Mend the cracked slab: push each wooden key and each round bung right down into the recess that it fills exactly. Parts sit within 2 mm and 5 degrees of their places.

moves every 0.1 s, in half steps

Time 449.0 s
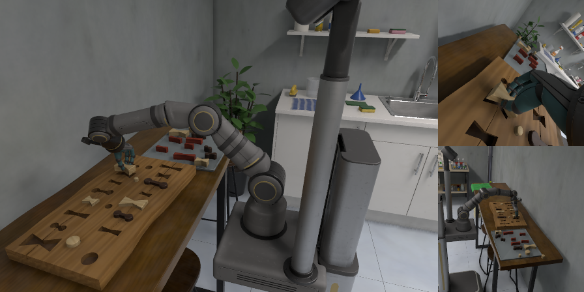C525 R422628473492600504540499592011t512527604i520550605m505551605e497571442

R503516499499502497500
R504510500498500496500
R502508501495500490500
R498508503493500484500
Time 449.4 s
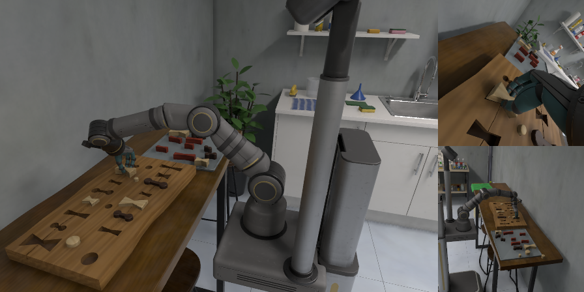C525 R423630473494600503541499591011t512527604i520550605m505551605e496572443

R496506502493500484500
hold
hold
hold
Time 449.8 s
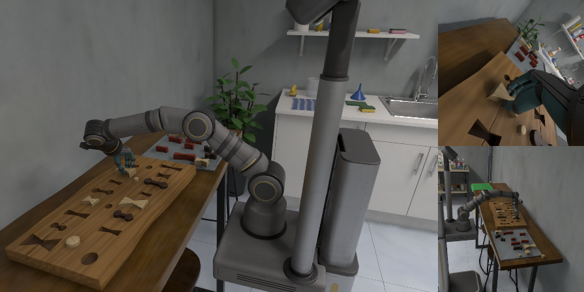C525 R422631473501600501541499591011t512527604i520550605m505551605e493575443

hold
hold
R500502500t501508498i499496499m500497499
R500506500t501500500i500499500m500499500
Rt500499500i500501500m500501500
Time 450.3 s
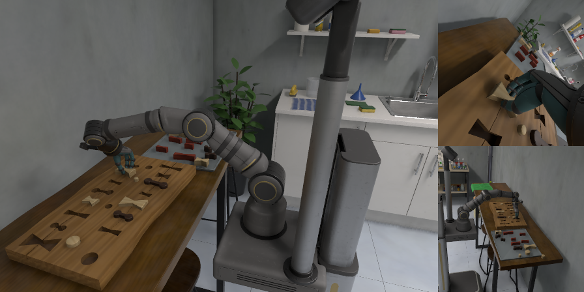C525 R422632473501600501541499591012t512526604i520551605m505551605e492576443

R499500502t500498500i500502500m500502500
R501484503499500502500t500498500i500502500m500503500
R502470508t500498500i500503500m500503500
R509474520t500494500i500507500m500506500
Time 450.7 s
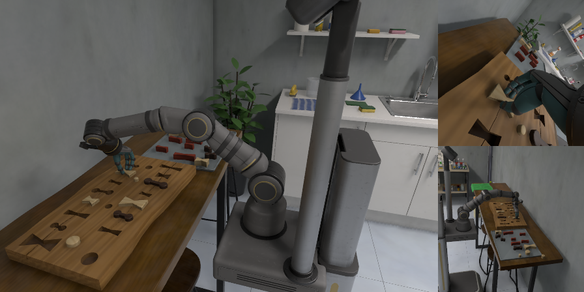C525 R422630473501600500541499591017t512524604i520553605m505554605e493575443

R513488529t500495500m500506500e513488517
R512506526e510492518
R507514516
R503514507i500501500
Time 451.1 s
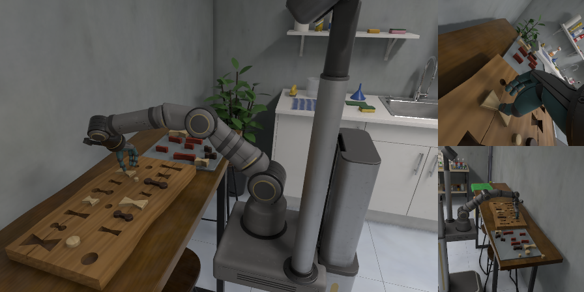C525 R424629476501600500541500591027t512519604i520559605m505559605e494574445

R501510503
R501510503500500500500
hold
hold
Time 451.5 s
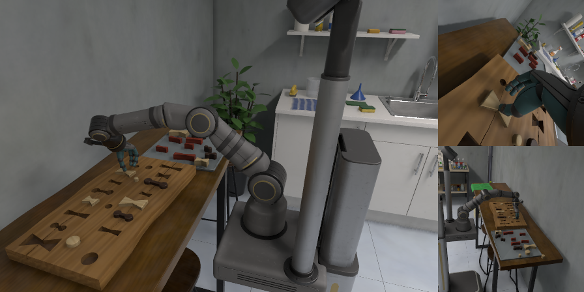C525 R424630477499600500541500591029t512518604i520560605m505560605e495574446

hold
R503488511
R506470525t501505500i500498500m500498500
R516462557501498498500t501511498i499495499m500495499
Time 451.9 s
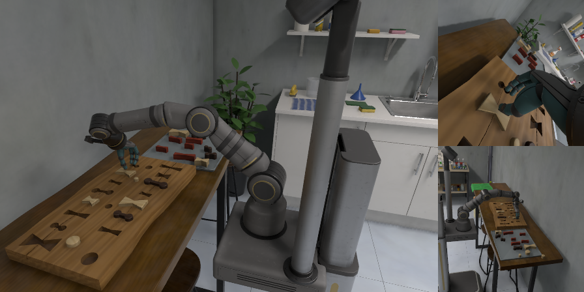C525 R424628479500600500541500591026t513520604i520559605m505559605e495573446

R531466587500496500500t500501500i500499500m500499500
R538478613500494500500i500501500m500501500
R544488626500494500500
R544494631500494500500
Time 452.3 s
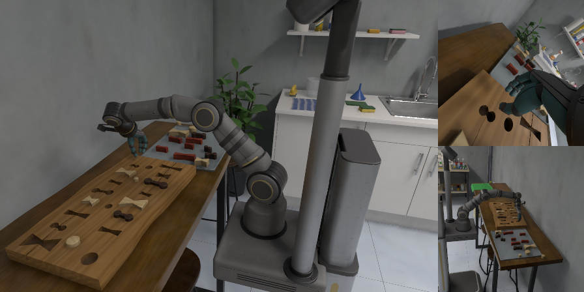C525 R430624496500600500538500593025t513521604i520559605m505559605e499571450

R542494630500494500500
R542498630t500499500
R545504629502494501500
R545514629
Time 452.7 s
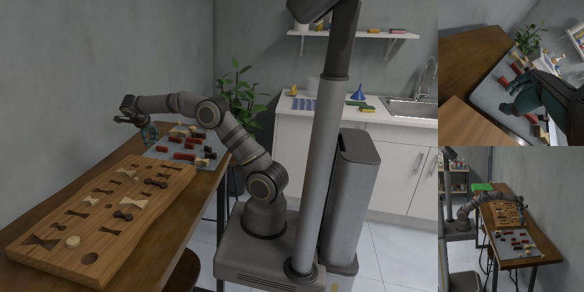C525 R437624516500600500535500594026t512520604i520559605m505559605e502571457

R543524623502494501500e515520552
R536538598
R528546569
R516538538
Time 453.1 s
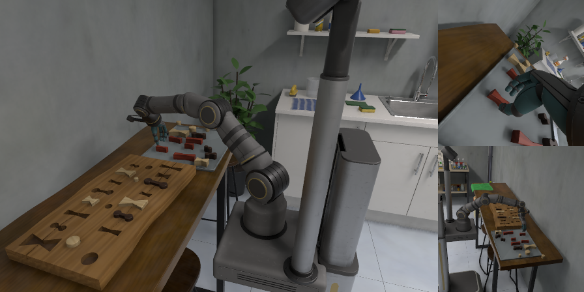C525 R442630531500600500533500594026t512520604i520559605m505559605e504574464

R507522519
hold
hold
hold
hold
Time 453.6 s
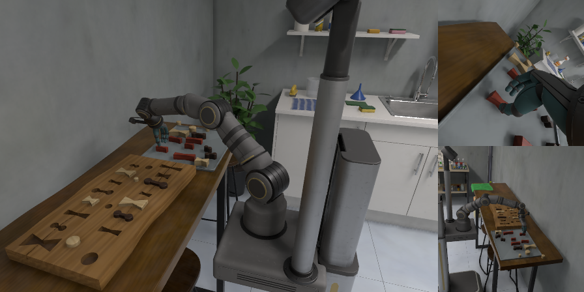C525 R443632533500600500533500594026t512520604i520559605m505559605e504575465

hold
hold
R499500497
hold
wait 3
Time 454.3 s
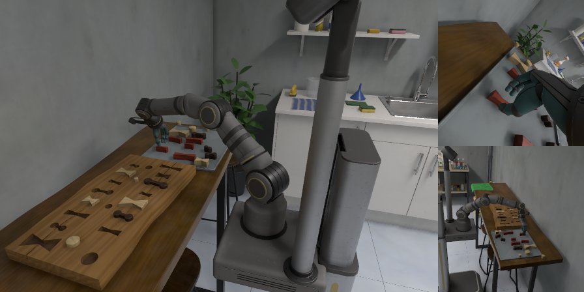C525 R443632533500600500533500594026t512520604i520559605m505559605e504575465

R498520499t500505500i500496500m500495500
R498538499
R498540499i500496500
R500528500t500504500i500496500m500495500
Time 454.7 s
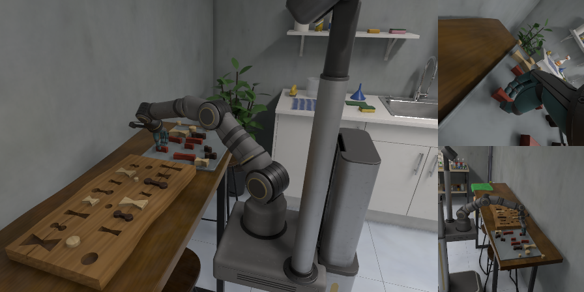C525 R442637532500600500533500594017t513524604i520555605m505554605e503576465

Rt500503500i500496500m500495500
Rt500504500i500496500m500495500
Rt500504500i500495500m500495500
Rt500504500i500495500m500497500
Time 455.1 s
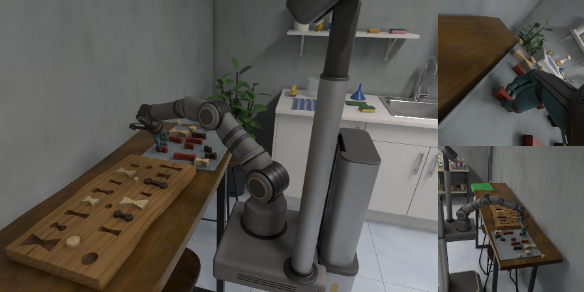C525 R443638532500600500533500594010t513528604i520551605m505549605e503576466

Rt500501500i500499500m500499500
Rt501508497i499498498m500497498
R500496500t502514495i499495498m500494497
R500482500t502515494i499494497m500493496
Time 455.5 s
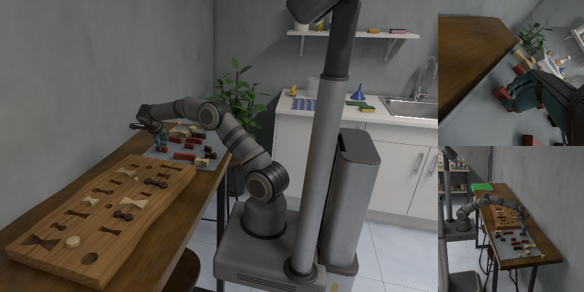C525 R443638532500600500533500594006t513530604i520550605m505548605e503576466

R499460494t501514495i499492498
R494432480
R486412458m499493497
R476422429501500503500
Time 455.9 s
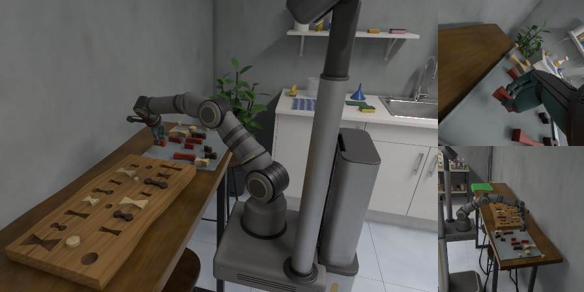C525 R442629530500600500533500594006t513530604i520549605m506548605e504574464

R464442402
R459468380501502506500
R455484368
R454494366501502506500e495482455
